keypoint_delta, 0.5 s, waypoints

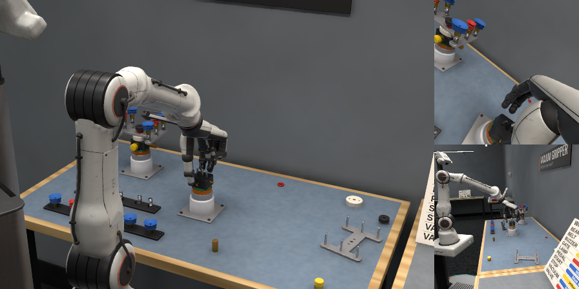R -42 790 1581, 3 100 -1, 43 0 90, 74, tips 21 18 177, 34 114 178, 9 114 178, -14 57 94, -30 55 84. Camera 917, 1 41 91, 100 -1 0

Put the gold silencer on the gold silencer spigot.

R505450489497501495501501504t500500500i500500500m500500500r500500500l500500500
